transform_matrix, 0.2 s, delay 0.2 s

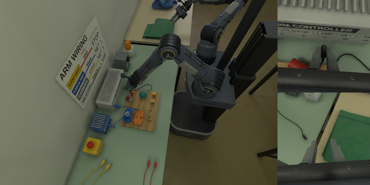R 342 -419 204, 64 30 -71, 43 -90 0, 30. L 603 198 52, 57 0 -82, -1 -100 0, 12. Base. Camera 290 758 982, 19 -49 -85, -97 -22 -8
right matrix: 0.641 0.425 0.639 0.342 0.298 -0.905 0.304 -0.419 0.707 -0.004 -0.707 0.204; gripper: 0.030
left matrix: 0.821 -0.007 0.571 0.603 -0.006 -1.000 -0.004 0.198 0.571 -0.001 -0.821 0.052; gripper: 0.012
base: 0.000 0.000 0.000

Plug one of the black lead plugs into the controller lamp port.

right matrix: 0.641 0.425 0.639 0.342 0.298 -0.905 0.304 -0.419 0.707 -0.005 -0.707 0.204
left matrix: 0.820 -0.011 0.573 0.603 -0.009 -1.000 -0.006 0.197 0.573 0.000 -0.820 0.052; gripper: 0.000
